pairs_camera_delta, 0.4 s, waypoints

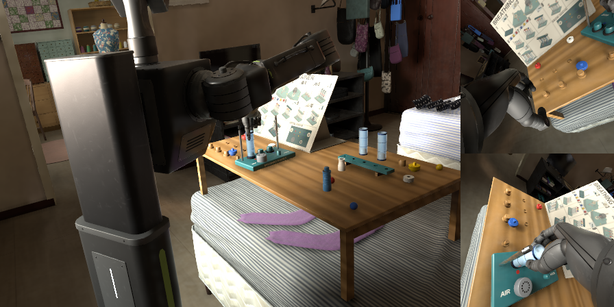R 68 -64 1366, 9 95 30, 10 -31 94, 23, tips 13 20 104, 20 55 105, 5 56 105, -9 36 47, -18 35 43. L -144 -120 1519, 10 94 31, -78 27 -56, 24, tips 13 -14 90, 13 -64 91, 5 -37 62, -8 -34 56, -18 -33 50. Base. Camera 698, -10 -94 -31

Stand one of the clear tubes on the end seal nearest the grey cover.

R: position x=+0 y=+1 z=+0 grip=+15 thumb thumb_x=+0 thumb_y=-8 thumb_z=+0 index index_x=+0 index_y=+11 index_z=+0 middle middle_x=+0 middle_y=+10 middle_z=+0 ring ring_x=+0 ring_y=-1 ring_z=+3 little little_x=+0 little_y=+0 little_z=+1 | L: position x=+0 y=+0 z=+0 grip=+1 thumb thumb_x=+0 thumb_y=+1 thumb_z=+0 index index_x=+0 index_y=+0 index_z=+0 middle middle_x=+0 middle_y=+0 middle_z=+0 ring ring_x=+0 ring_y=+0 ring_z=+0 little little_x=+0 little_y=+0 little_z=+0 | base forward=+0 left=+0 turn_left=+0.0
